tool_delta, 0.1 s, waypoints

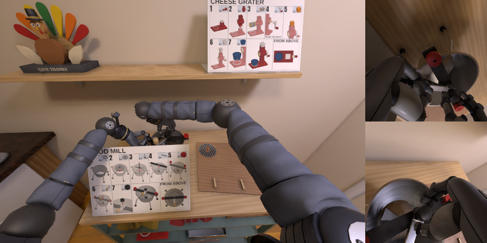R -89 445 508, 0 100 0, 71 0 71, 35, tips 15 21 124, 24 72 125, 6 72 125, -10 40 64, -21 39 59. L -155 443 463, 92 22 33, 24 -97 -2, 0, tips 21 -44 81, 17 -48 125, 6 -43 75, -10 -40 66, -22 -39 60. Base. Camera 641, 0 58 81, 100 0 0

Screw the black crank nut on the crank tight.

R498500500500500396499t499500500i500499500m500500500r500500502l500500500 L499501501500500500501t500500500i500500500m500500501r500500501l500500500
